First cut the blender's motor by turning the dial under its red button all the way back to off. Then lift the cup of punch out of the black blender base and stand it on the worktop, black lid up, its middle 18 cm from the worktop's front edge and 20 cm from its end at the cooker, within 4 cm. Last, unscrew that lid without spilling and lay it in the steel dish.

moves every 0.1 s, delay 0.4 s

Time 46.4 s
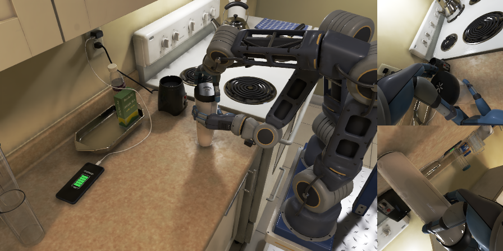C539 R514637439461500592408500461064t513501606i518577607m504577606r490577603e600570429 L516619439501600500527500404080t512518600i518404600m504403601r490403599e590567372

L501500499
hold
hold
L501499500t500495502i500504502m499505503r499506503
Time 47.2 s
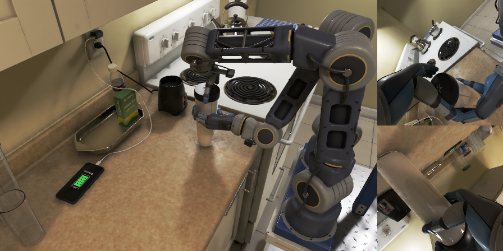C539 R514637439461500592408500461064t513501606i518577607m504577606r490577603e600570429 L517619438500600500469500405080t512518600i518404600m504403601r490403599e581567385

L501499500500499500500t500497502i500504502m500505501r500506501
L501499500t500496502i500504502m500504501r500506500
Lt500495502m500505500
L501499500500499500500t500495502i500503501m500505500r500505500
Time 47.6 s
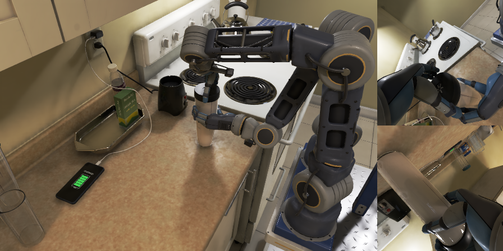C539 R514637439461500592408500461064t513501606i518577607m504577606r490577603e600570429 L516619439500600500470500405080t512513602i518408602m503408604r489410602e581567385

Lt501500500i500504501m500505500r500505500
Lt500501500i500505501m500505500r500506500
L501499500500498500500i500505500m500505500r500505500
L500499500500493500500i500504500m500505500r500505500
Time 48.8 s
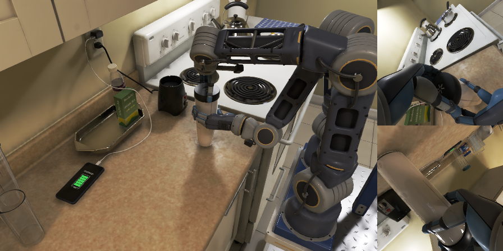C539 R514637439461500592408500461064t513501606i518577607m504577606r490577603e600570429 L516619440501600500502500400078t512511603i518422605m503419605r489422603e585567378

L498499500500462500500t500459500i498528497m500516499r501506500
L498499500500462500500m501516498
L498499499500462500500t499460499
L497499498500462500500t498459499
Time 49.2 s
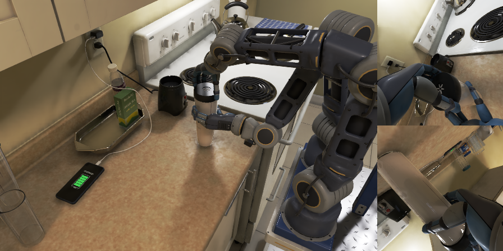C539 R514637439461500592408500461064t513501606i518578607m504577606r490578602e600570429 L515618440501600500553500415072t513506604i519423605m503420605r489422602e592567370

L497499498500462500500
L498499497500462500500
L498498497499462500500
L498497497499462500500
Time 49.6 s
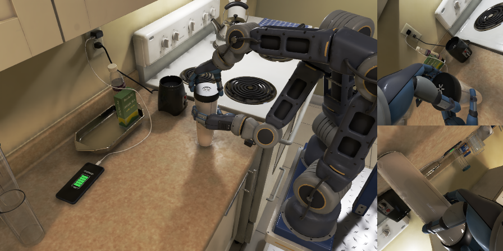C539 R514637439461500592408500461064t513501606i518578607m504577606r490578602e600570429 L514618441501600500590499457071t514506604i519424606m503421605r489423602e596567373

L499497496500462500500
L500496496500463500500
L500495496499465500500
L500495496499470500500
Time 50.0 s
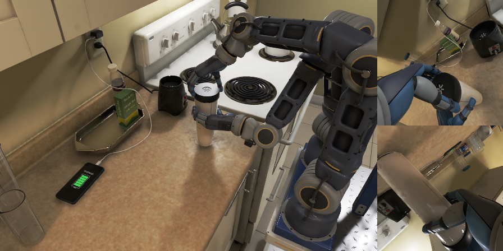C539 R514637438461500592408500461064t512501606i518578607m504577606r490578602e600570429 L513618440501600500599499512071t513506604i519424606m504421605r489423602e592566380

L501496497499478500500
L501499498499488500500
hold
hold
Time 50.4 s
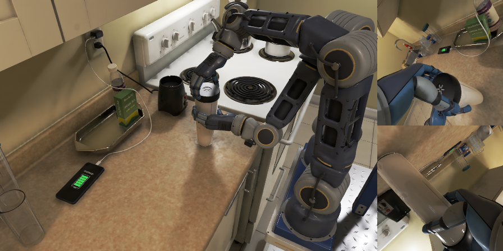C539 R514637438461499592408500461064t512501606i518578607m504577606r490578602e600570429 L512617439500600501579499561071t512507604i519425606m503421605r489423602e583567388

L501494498500500499500
L501488498
L501484499
L499483499500501500500t501459500i498525497m500514499r501506500
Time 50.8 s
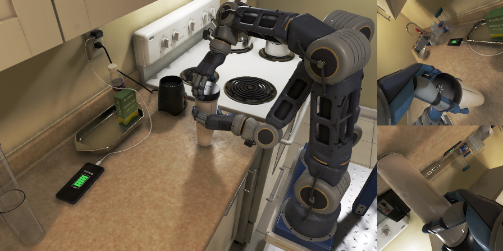C539 R514637438461499592408500461064t512501606i518578607m504577606r490578602e600570429 L512616439500600500564500577071t512507604i519425606m503421605r489423602e579568392

L487485497500507500500
L472488492500513499500
L460494488500519499500
L454499486500523500500
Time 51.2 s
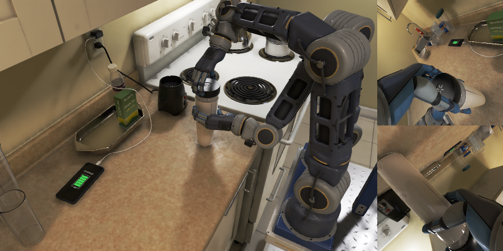C539 R514637439461499592408500461064t513501606i518577607m504577606r490577602e600570429 L511612438500600500564500577071t511506604i519425606m503421605r489423602e579568392

L451505488500526501500
L451511492501529501500
L452519495501531500500
L455526498500532500500
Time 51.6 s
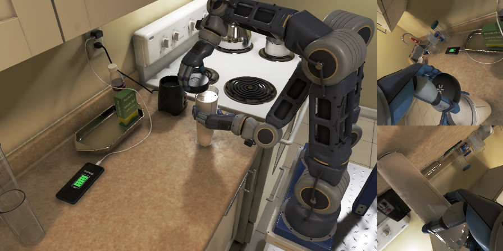C539 R514637439461500592408500461064t513501606i518577607m504577606r489577602e600570429 L500608436501600500577499564071t511506604i519425606m503421605r489423602e577569391

L458531502500533501500
Rt500532498i499489501r501491500 L460534504501533501500
L462536503501533500500t502460501m501515499
L463536502501533500500
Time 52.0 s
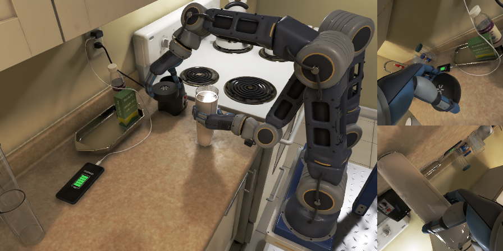C539 R514637439461500592408500461064t513501606i518577607m504577606r489577602e600570429 L479613432501600500596499527071t511506604i519425606m503421605r489423602e571570390

L461534502501531501500
L459532502501529501500
L460530505501527500500
L461528509501524500500
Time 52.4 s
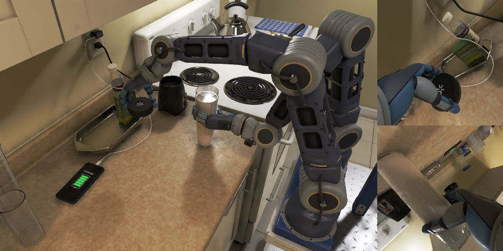C539 R514637439461500592408500461064t513501606i518578607m504577606r490577602e600570429 L461628433501600499598499478071t511507604i519425606m503421605r489423602e558574389

L463525516501520501500
L465523521500515501500
L471523520500508500500
L479523516
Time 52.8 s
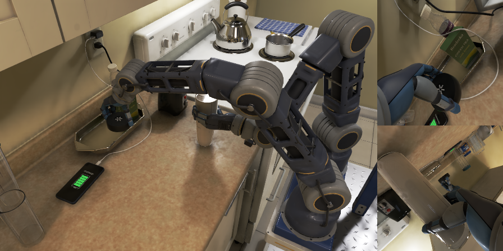C539 R514637439461500592408500461064t513501606i518578607m503577606r490577602e600570429 L443642434501600500579499439071t512507604i519425606m503421605r489423602e535586383

L489521509t501460501
L497520504
L500517501
L501512500
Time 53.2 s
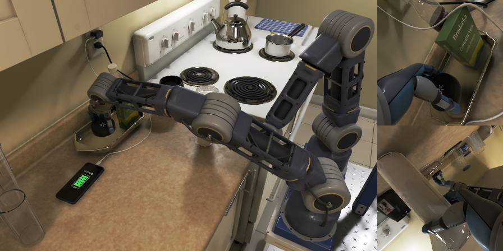C539 R514637439461500592408500461064t513501606i518577607m503577606r490577602e600570429 L427653442501600500563499422071t512507604i519425606m503421605r489423602e516608388

L502506500
hold
hold
hold
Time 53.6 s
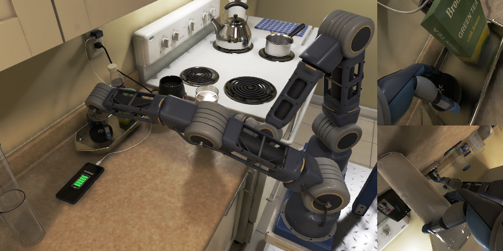C539 R514637439461500592408500461064t513501606i518578607m503577606r490577602e600570429 L424663445501600500563500422071t512507604i519425606m503421605r489423602e513614391

hold
hold
L500498499
hold
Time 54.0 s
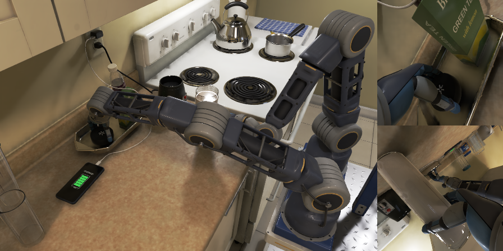C539 R514637439461500592408500461064t513501606i518578607m504577606r490577602e600570429 L424665445501600500563500422071t512507604i519425606m503421605r489423602e513614390

Lt500461501
hold
hold
L501500500
